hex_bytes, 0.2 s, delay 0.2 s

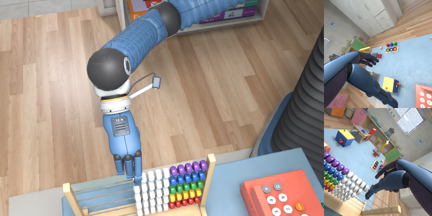R -63 737 380, 4 99 -15, 22 -15 -96, 31, tips 15 8 144, 15 74 142, 6 35 80, -9 31 70. L 320 571 242, 0 100 0, 53 0 85, 116, tips 15 27 139, 23 -111 142, 6 -111 142, -11 -111 137. Camera 1635, 0 80 60, 100 0 0

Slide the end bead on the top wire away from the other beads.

7FB7E58F68008007FFE288068CD82080D74B7DA80B7F97DC8008007E17FE8008008008007FF000800800800800800800800800800800800800
